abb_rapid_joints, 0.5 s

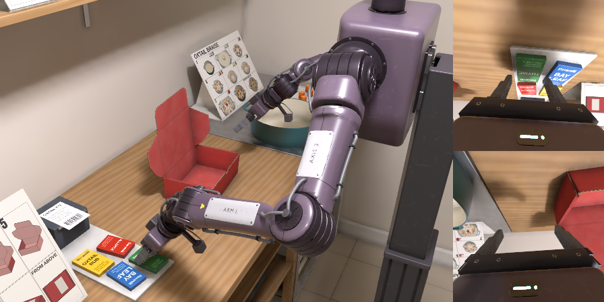R joints 28 70 -61 114 -18 -40 89, 514 -266 147, 67 5 -74, -8 100 0, 110. L joints -11 52 -14 99 -27 -33 64, 479 355 48, 55 -2 -84, 5 100 1, 69. Torso joints 909. Base. Camera -135 1123 885, 40 -78 -49, -88 -47 2
T_ROB_R: MoveAbsJ [28.1,69.9,-61.0,114.3,-18.0,-40.0,89.1], vmax, fine, tool0;
T_ROB_R: g_MoveTo 110.0;
T_ROB_L: MoveAbsJ [-11.3,52.4,-14.4,98.8,-27.1,-32.6,63.9], vmax, fine, tool0;
T_ROB_L: g_MoveTo 69.0;
Set_torso [908.8];
Set_base [0.0,0.0,0.0];

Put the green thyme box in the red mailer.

T_ROB_L: MoveAbsJ [-9.8,50.2,-16.6,95.0,-25.0,-31.3,61.0], vmax, fine, tool0;
T_ROB_L: g_MoveTo 71.0;
